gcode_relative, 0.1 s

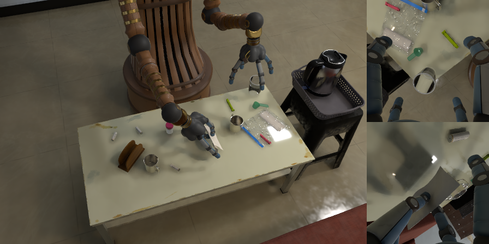R 739 -4 73, 2 62 -78, 2 78 62, 0, tips 0 -6 181, 118 0 177, 0 13 182, -115 0 177. L 520 300 165, 24 3 -97, 0 -100 -3, 195, tips 0 110 179, 110 0 179, 0 -110 179, -110 0 179. Camera 1488 -378 1240, -58 19 -79, 30 95 1

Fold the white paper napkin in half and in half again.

T1 G91 G1 X1.8 Y-0.5 Z0.5 A3.8 B-0.1 C-0.2 S0.0
T1 M100 (index) -0.9 0.0 -0.1
